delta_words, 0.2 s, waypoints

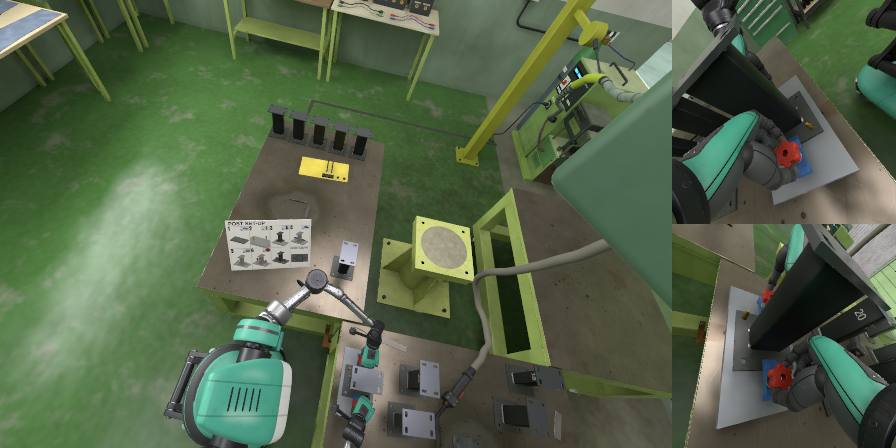R 289 1408 -24, 0 100 0, 66 0 75, 18, tips 14 23 124, 15 68 125, 7 43 67, -10 40 60, -21 40 54. L 319 1406 147, 0 100 0, 13 0 99, 24, tips 15 -19 124, 15 -72 125, 6 -44 69, -10 -41 62, -21 -40 55. Base. Camera 1475, 12 84 53, 99 -14 0

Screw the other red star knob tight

R right 1 cw 25 close 15t502514497i501490498m500500498r500501498l500501498 L left 1 away 1 cw 25 close 15t500491498i501509499m500500497r500500497l500500498 B500500500
